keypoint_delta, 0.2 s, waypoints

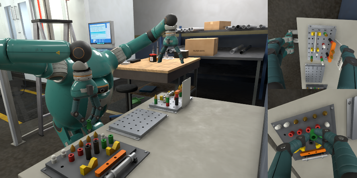R -173 280 612, 0 100 -2, 74 1 67, 8, tips 0 -13 145, 12 12 147, -12 12 147. L 217 164 1176, 0 100 0, 82 0 -58, 126, tips 0 75 145, 12 -74 147, -12 -74 147. Base. Camera 390, -1 27 96, 100 4 0

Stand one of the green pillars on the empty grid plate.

R525500544505501506494501495t500507497i500495498m500494498 L499500499500499500502499503 B500500500
